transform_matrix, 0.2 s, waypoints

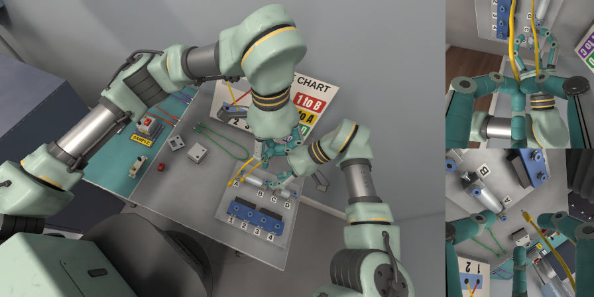R 547 -73 185, -39 33 -86, -65 57 51, 54, tips 0 -41 146, 28 16 145, -28 16 145. L 498 -38 377, 11 -32 -94, 50 84 -23, 2, tips 0 9 134, 8 -5 134, -7 -6 134. Base. Camera 244 -64 765, 40 25 -88, 66 -75 9
right matrix: -0.656 -0.646 -0.390 0.547 -0.755 0.566 0.332 -0.073 0.006 0.513 -0.859 0.185; gripper: 0.054; thumb: 0.000 -0.041 0.146; index: 0.028 0.016 0.145; middle: -0.028 0.016 0.145
left matrix: -0.862 0.495 0.111 0.498 0.440 0.838 -0.323 -0.038 -0.253 -0.229 -0.940 0.377; gripper: 0.002; thumb: 0.000 0.009 0.134; index: 0.008 -0.005 0.134; middle: -0.007 -0.006 0.134
base: 0.000 0.000 0.000

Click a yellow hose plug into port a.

right matrix: -0.659 -0.645 -0.388 0.535 -0.753 0.568 0.333 -0.061 0.005 0.511 -0.859 0.176; gripper: 0.047; thumb: 0.000 -0.037 0.145
left matrix: -0.880 0.463 0.106 0.499 0.411 0.854 -0.319 -0.039 -0.239 -0.237 -0.942 0.377; gripper: 0.000; thumb: 0.000 0.002 0.129; index: -0.001 0.000 0.127; middle: 0.002 0.001 0.127
